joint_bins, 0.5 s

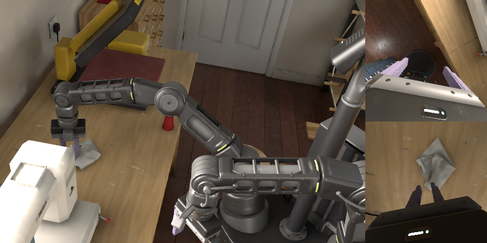R joints 51 35 9 56 -20 76 76, 436 -654 53, -1 0 -100, -89 45 1, 30. L joints -70 22 -32 93 -4 81 40, 389 -42 223, 0 0 -100, 0 -100 0, 110. Torso joints 533. Camera 857 376 1126, -52 -58 -63, -80 59 11

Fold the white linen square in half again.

128 129 130 130 127 125 186 70 128 128 128 128 128 128 128 255 128
